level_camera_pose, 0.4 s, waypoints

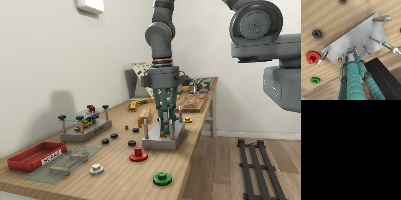R 37 218 621, 0 100 0, 14 0 99, 20. Base. Camera 1062, -2 19 98, 100 8 0
R509555405500600500514500599020 B500500500

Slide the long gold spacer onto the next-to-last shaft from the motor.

R509538406500600500514500599020
